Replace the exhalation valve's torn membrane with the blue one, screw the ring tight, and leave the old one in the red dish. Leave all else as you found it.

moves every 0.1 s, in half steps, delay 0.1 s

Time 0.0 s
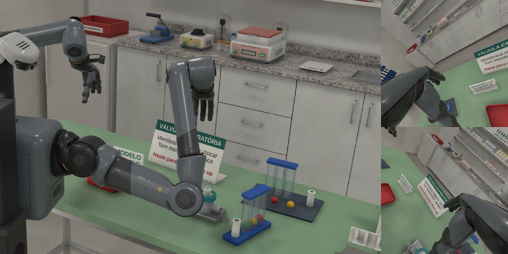C521 R514642641501600500516500599096t517487622i529606624m506607625r482607621e508672572 L424645693501600502486502401096t517513622i529394623m506393625r482393621e332611674

hold
B500500497
B498500488
B497500476
R501500496 B495500464
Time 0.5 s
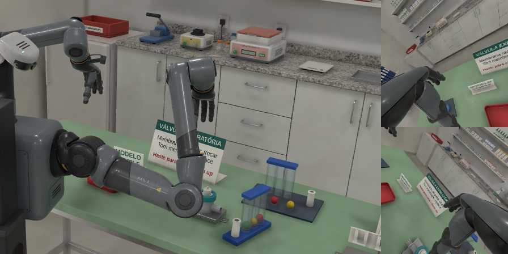C521 R516642636501600500520500598096t517487622i529606623m506607625r482607621e508672568 L427645691501600501483502401096t517513622i529394623m506393625r482393621e335611675

R503500495 L503498495 B494500454
B493500445
L501500498 B492501437
R499500497 B491501431
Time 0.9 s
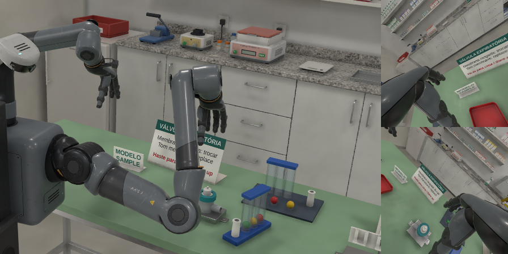C521 R523642606501600500538500593096t517487622i529606623m506607625r482607621e503672545 L447645677502600501465502406096t517513622i529394623m506393625r482393621e351611679

B490501426
L499498497 B490501424
B490501422
B489501423
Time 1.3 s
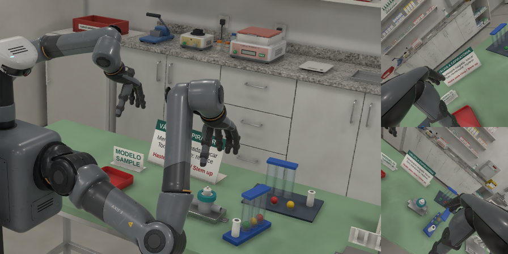C521 R524642568500600500558500581096t517487622i529606623m506607625r482607621e491672514 L466645655502600501444502417096t517513622i529394623m506393625r482393621e373611679

B490501425
B491501430
B491501436
B492501444
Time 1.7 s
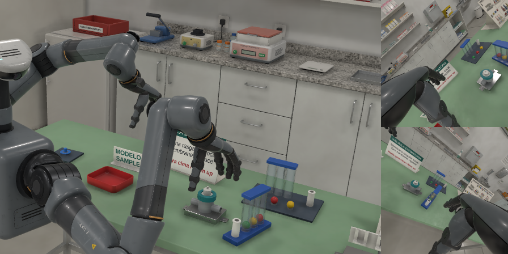C521 R518642534500600500574500567096t517487622i529606623m506607625r482607621e472672487 L479645631502600501428502431096t517513622i529394623m506393625r482393621e394611674

L499500502 B494500453
R499498504 B495500462
B496500472
L499500504 B498500484
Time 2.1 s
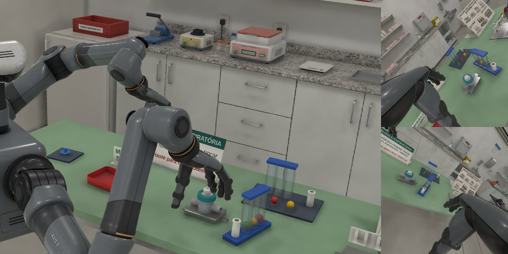C521 R512642520500600500580500559096t517487622i529606623m506607625r482607621e460672475 L483645620502600501421502438096t517513622i529394623m506393625r482393621e405611670

R501500503
L499500504
hold
hold
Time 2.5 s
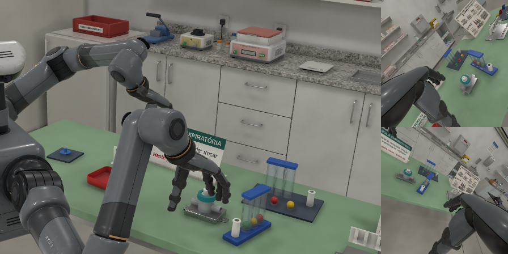C521 R512642519500600499581500559096t517487622i529606623m506607625r482607621e459672474 L484645619502600500421502439096t517513622i529394623m506393625r482393621e405611670

hold
hold
hold
hold
hold
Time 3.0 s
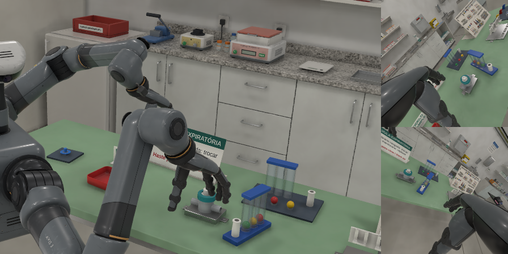C521 R512642519500600499581500559096t517487622i529606623m506607625r482607621e459672474 L484645619502600500421502439096t517513622i529394623m506393625r482393621e405611670

Lr501513502
Lr504545493
Lr505561469
Lr503549451
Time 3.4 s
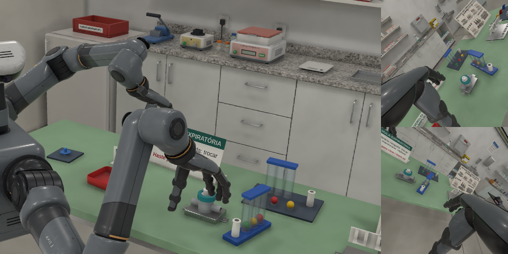C521 R511642519500600499581500559096t517487622i529606623m506607625r482607621e459672474 L484645619502600500421502439096t517513622i529394623m506393625r486437614e405611670

Lr501523454
hold
hold
Lr500500497
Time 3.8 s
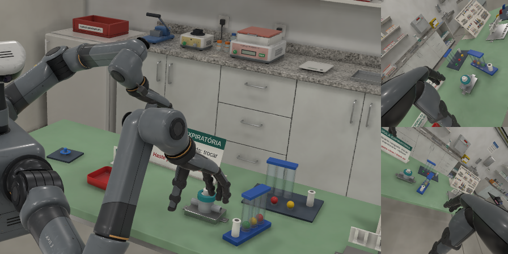C521 R511642519500600499581500559096t517487622i529606623m506607625r482607621e459672474 L484645619502600500421502439096t517513622i529394623m506393625r487459568e405611670

hold
Rr501487501 Lr500500499
Rr503461495
Rr505439469
Rr504448452
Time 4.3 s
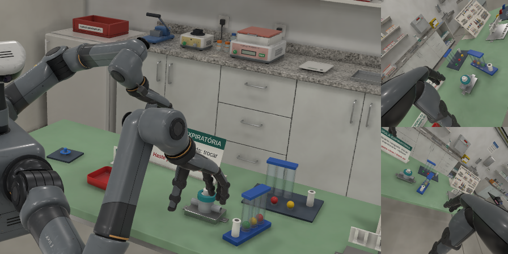C521 R511642519500600499581500559096t517487622i529606623m506607625r484580620e459672474 L484645619502600500421502439096t517513622i529394623m506393625r487459567e405611670

Rr501474452
Rr500494473
Rr500500491
Rr500500497 Lt500499500i500501500m500501500
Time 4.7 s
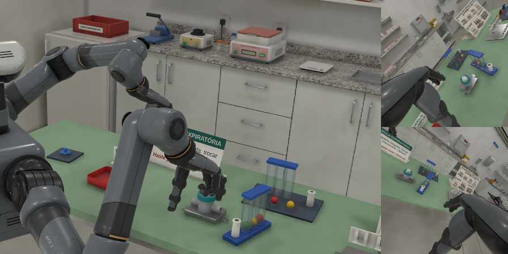C521 R511642519500600499581500559096t517487622i529606623m506607625r487540568e459672474 L484645619502600500421502439096t517513622i529394623m506393625r487460567e405611670

Rr500500499 L499504512500502500500t500494502i499506501m500507500
L496508527500504500500t500488502i499511501m500512500
L492516550500508500500t500486502i499514501m500512500
L489522573500510500500t500489500i499512500m500512500
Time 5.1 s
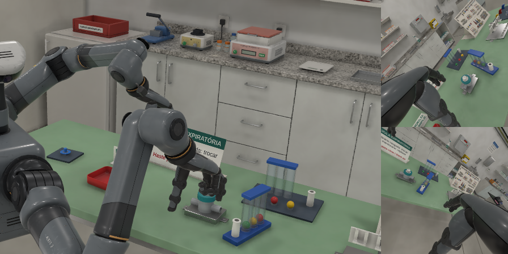C521 R512642518500600500581500559096t517487622i529606623m506607625r487540567e459672474 L483646623502600500419502441085t517505624i528403625m506402625r487460567e402613674

L490524585500512500500t500491499i499510500m500511500
L493524592500514500500t500493499i500504500m500505500
L495526593500514500500i500503500m500504500
L496526591500514500500t500494500i500503500m500503500r500500499
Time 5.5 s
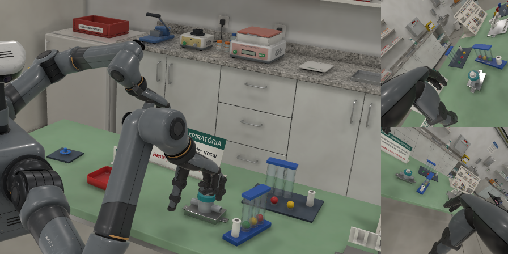C521 R511642519500600500581500559096t517487622i529606623m506607625r487540567e459672474 L481652645502600500413502450062t517493623i527414625m506413625r487460567e390620685

L493528592500514500500t500499500i500501500m500501500r500501500
L489530594500514500500m500501500
L488528591500514500500
L490524585500512500500
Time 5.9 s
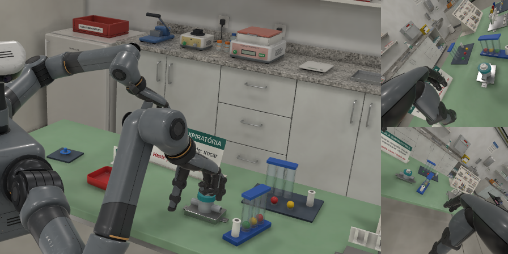C521 R511642519500600500581500559096t517487622i529606623m506607625r487540567e459672474 L479659666502600500408502460059t517491623i527415625m506415625r487460567e378627692

L494518566500510500500r500499500
L496514545500508500500
L499508526
hold
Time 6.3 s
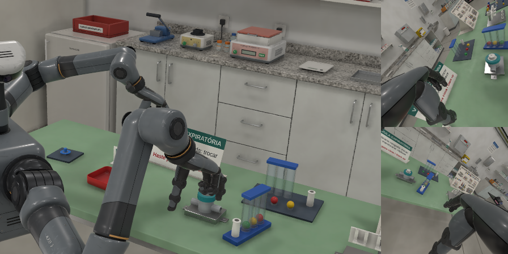C521 R511642519500600499581500559096t517487622i529606623m506607625r487540567e459672474 L478662677502600500406502466060t517491623i527415625m506415625r487460567e373631694

hold
hold
hold
hold
R502502504
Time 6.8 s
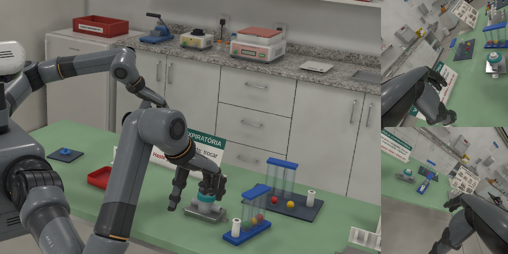C521 R512642519500600499581500559096t517487622i529606623m506607625r487540567e459672474 L478662677502600500406502465060t517491623i527415625m506415625r487459567e373631694

R507504507502502501500
R513508513504502505500e512508511
R517514521507502507500e517508514
R523518530507504507500e519512518
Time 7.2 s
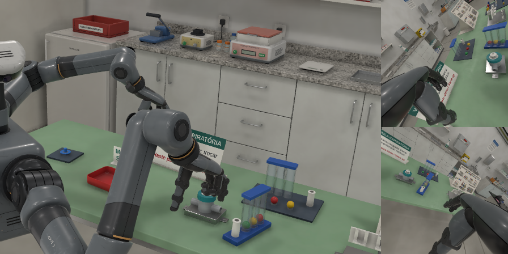C521 R514644522497600502582501558096t517487622i529606623m506607625r487540567e461673476 L478662677502600500406502465060t517491623i527415625m506415625r487459567e373631694

R527520538509506508500e526512525
R533522547509506508500e528512526
R537526556509506511500e532514531
R536528568508506513500e536512536
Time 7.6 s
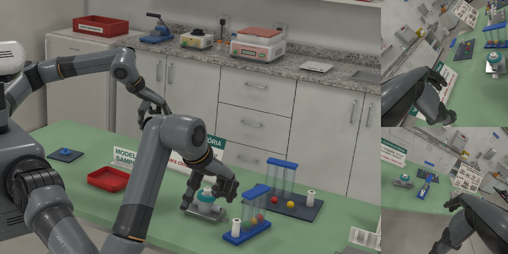C521 R521649532489599509584504554096t517487622i529606623m506607625r487540567e467676481 L478662677502600500406502465060t517491623i527415625m506415625r487459567e373631694

R535530577508506513500e536510539
R533530586507506512500e539512546
R531528596505506511500e543508551
R528528604503506509500e542504555
